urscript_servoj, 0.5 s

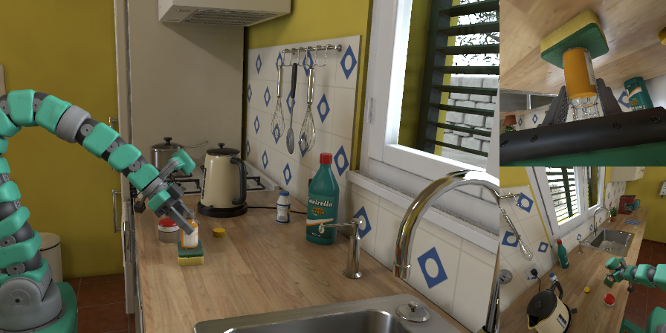R joints 4 -6 -7 34 -7 6 28, 454 -96 92, 64 -31 -70, 42 91 0, 42. Torso joints 134. Camera 291 -1172 496, 28 94 -22, 96 -28 3
servoj([0.0634, -0.1053, -0.1267, 0.5975, -0.1161, 0.1093, 0.4843])
rq_move(158)
set_torso([0.134])

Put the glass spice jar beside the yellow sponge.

servoj([0.0634, -0.1053, -0.1270, 0.5992, -0.1160, 0.1072, 0.4844])
rq_move(66)
